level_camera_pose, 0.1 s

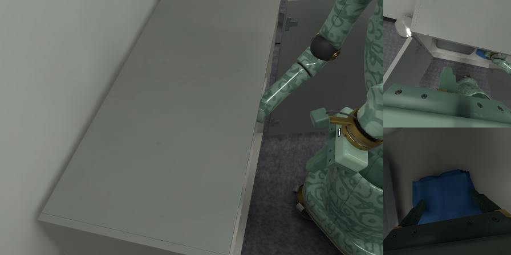R 64 1112 902, -49 85 19, 37 0 93, 108. L 201 622 423, -41 90 12, 27 -1 96, 0. Camera 1613, -4 76 65, 100 6 0
R516778476451585519537500593108 L550656356459590512527499596000

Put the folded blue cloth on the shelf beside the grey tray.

R516773476451585519537500593108 L550655356
